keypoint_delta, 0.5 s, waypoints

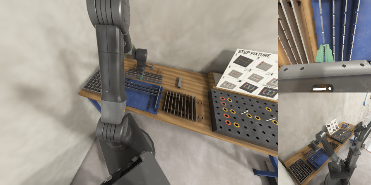R 18 586 575, -1 100 0, -31 0 -95, 2. Base. Head -32 54. Camera 659, 0 81 58, 100 0 0

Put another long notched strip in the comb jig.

R466501397497500496500500505 B500500500
